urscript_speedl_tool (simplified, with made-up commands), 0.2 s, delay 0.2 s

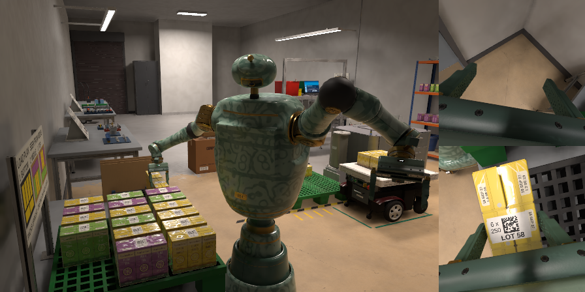R -341 621 1771, 12 94 -32, -93 -1 -37, 81. L 469 323 808, -35 66 -67, -88 0 47, 110. Base. Camera 838, 0 22 98, 100 0 0

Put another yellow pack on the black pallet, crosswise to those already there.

right: speedl(in_tool([0.079, 0.038, -0.165, -0.12, -0.07, 0.29]), a=5)
right: rq_move(68)
left: speedl(in_tool([0.000, 0.000, 0.000, 0.00, 0.00, 0.00]), a=5)
left: rq_move(0)
set_base([0.000, 0.000, 0.00])
